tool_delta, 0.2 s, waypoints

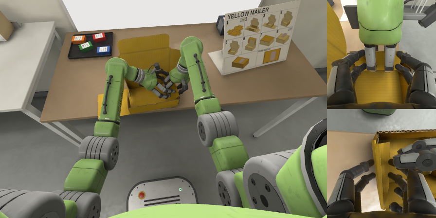R 49 644 474, -22 97 -4, -96 -23 -17, 31, tips 19 -23 146, 18 23 147, -18 23 147, -18 -23 147. L 25 597 467, 78 60 15, 18 2 -98, 69, tips 19 42 147, 18 -43 147, -18 -43 146, -18 43 147. Base. Camera 1427, 0 87 50, 100 0 0

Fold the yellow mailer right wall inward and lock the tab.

R500500499500500500493t500505500i500495500m500499500r500505500 L500500500500500500501t500501500i500500500m500500500r500500500 B500500500
